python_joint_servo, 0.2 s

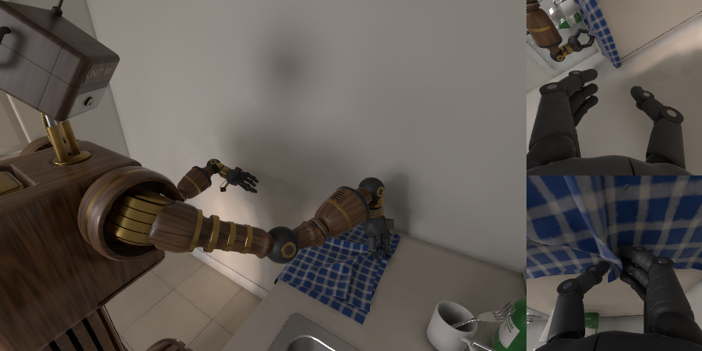R joints 52 37 51 9 -102 -24, 614 -653 938, -1 -25 -97, 100 -5 0, 15, tips 0 -17 145, 23 16 147, 0 16 147, -23 15 146. L joints 36 -11 71 -118 85 79, 665 -77 982, 13 -95 -28, 48 30 -82, 49, tips 0 34 145, 23 -33 147, 0 -32 147, -23 -33 147. Torso joints 729. Camera -137 -731 1569, 72 53 -45, 59 -81 -2
right.servo_j([0.900, 0.644, 0.898, 0.158, -1.782, -0.421])
right.gripper.move(0.015)
right.move_thumb(0.000, -0.017, 0.145)
right.move_index(0.023, 0.016, 0.147)
right.move_middle(0.000, 0.016, 0.147)
right.move_ring(-0.023, 0.015, 0.146)
left.servo_j([0.624, -0.184, 1.247, -2.052, 1.478, 1.377])
left.gripper.move(0.049)
left.move_thumb(0.000, 0.034, 0.145)
left.move_index(0.023, -0.033, 0.147)
left.move_middle(0.000, -0.032, 0.147)
left.move_ring(-0.023, -0.033, 0.147)
torso.move(0.729)

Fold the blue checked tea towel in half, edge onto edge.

right.gripper.move(0.017)
right.move_thumb(0.000, -0.018, 0.145)
right.move_middle(0.000, 0.017, 0.147)
right.move_ring(-0.023, 0.016, 0.147)
left.move_middle(0.000, -0.033, 0.147)
